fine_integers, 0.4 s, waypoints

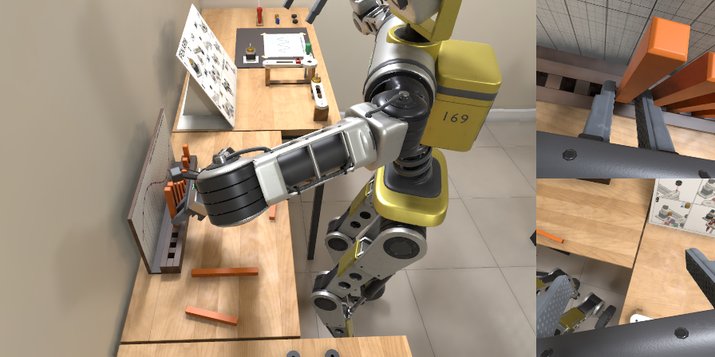R 335 -279 377, 41 41 -82, 71 -70 1, 110. L 484 263 66, 61 21 -77, 33 -94 0, 21. Base. Camera 101 781 769, 21 -69 -69, -96 -29 0
33491,-27917,37706,-25804,-10783,-8185,11000,48423,26339,6619,-28120,-4740,-10212,2084,0,0,0

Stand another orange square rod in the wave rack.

33510,-27885,37742,-25803,-10784,-8185,11000,47683,26015,7510,-28082,-4840,-10195,2090,-3,-3,-3
